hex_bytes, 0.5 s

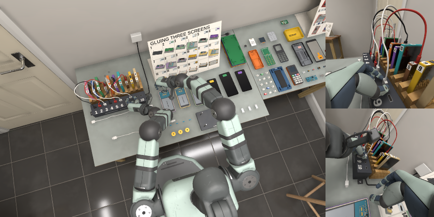R 9 1136 418, -9 98 -15, -85 0 52, 11, tips 12 22 104, 13 55 105, 5 37 62, -8 34 56. L -155 1175 380, -26 59 77, 95 0 32, 8, tips 14 -25 104, 14 -54 105, 6 -37 52, -8 -36 47. Base. Camera 1253, 2 96 26, 100 -2 0

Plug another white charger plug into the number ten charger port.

80C7C07B9800800800DCC8008008008008008008008008008008008007F9805787800800800E647F27FB7FE7F38068007F380385880181A853800800800
